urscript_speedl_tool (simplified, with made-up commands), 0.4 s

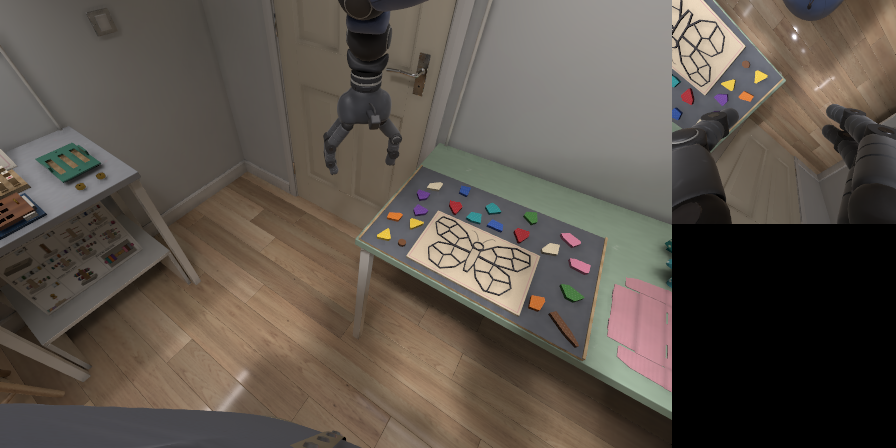R 57 448 601, 0 100 0, -99 0 -13, 116, tips 0 -73 177, 15 66 178, -15 66 178. Camera 714, 0 75 67, 100 0 0

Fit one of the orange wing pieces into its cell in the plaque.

speedl(in_tool([-0.068, -0.129, 0.206, -0.01, -0.01, -1.37]), a=5)
rq_move(113)
set_thumb([0.000, 0.028, 0.000])
set_index([0.000, -0.037, -0.004])
set_middle([0.000, -0.037, -0.004])
